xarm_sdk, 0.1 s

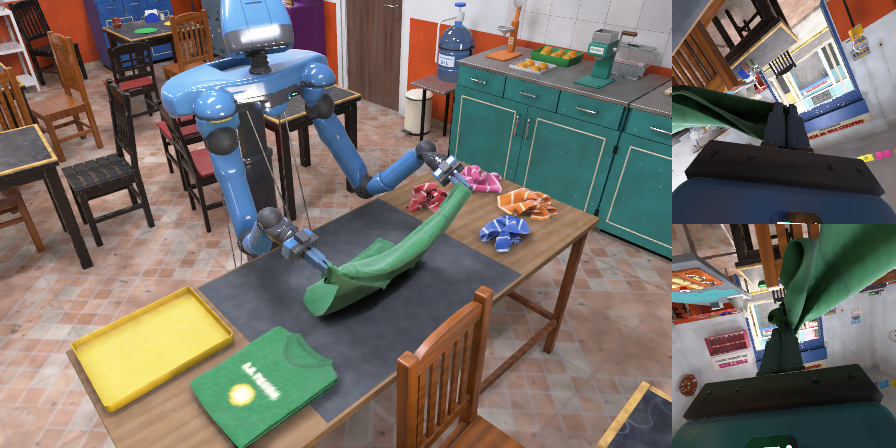R 705 -276 1117, 95 14 -29, -15 99 0, 5. L 704 337 1118, 96 -15 -24, 27 72 64, 7. Base. Camera 1566 -929 1981, -65 52 -56, 65 76 -3
right.set_servo_cartesian([704.9, -275.8, 1116.5, 179.4, 73.1, -172.1])
right.set_gripper_position(43)
left.set_servo_cartesian([704.4, 337.2, 1118.4, 110.6, 46.5, 96.5])
left.set_gripper_position(63)
base.move(0.0, 0.0, 0.0)

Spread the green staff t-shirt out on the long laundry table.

right.set_servo_cartesian([731.9, -275.6, 1094.3, 179.4, 72.6, -173.0])
right.set_gripper_position(38)
left.set_servo_cartesian([731.4, 339.4, 1093.1, 111.7, 45.8, 98.1])
base.move(-0.1, 0.0, 0.0)
